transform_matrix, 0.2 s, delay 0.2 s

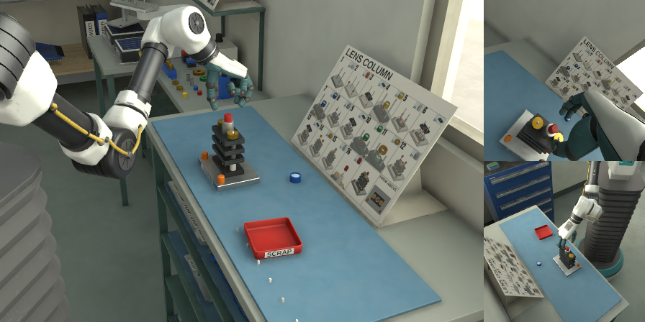R 562 -319 1071, 0 0 -100, 71 -71 0, 46, tips 15 15 124, 24 75 125, 6 78 125, -10 40 66, -21 39 60. Base. Camera -526 -709 1593, 82 27 -51, 31 -95 1
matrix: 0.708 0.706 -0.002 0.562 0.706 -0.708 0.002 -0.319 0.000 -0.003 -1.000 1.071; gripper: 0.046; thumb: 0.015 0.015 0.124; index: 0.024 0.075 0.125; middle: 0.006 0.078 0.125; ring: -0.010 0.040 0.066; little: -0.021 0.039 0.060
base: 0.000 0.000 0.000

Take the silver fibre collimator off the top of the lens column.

matrix: 0.765 0.644 -0.004 0.562 0.644 -0.765 0.003 -0.318 -0.001 -0.005 -1.000 1.022; gripper: 0.037; thumb: 0.015 0.022 0.124; index: 0.024 0.071 0.125; middle: 0.006 0.072 0.125; ring: -0.010 0.040 0.065
base: 0.000 0.000 0.001
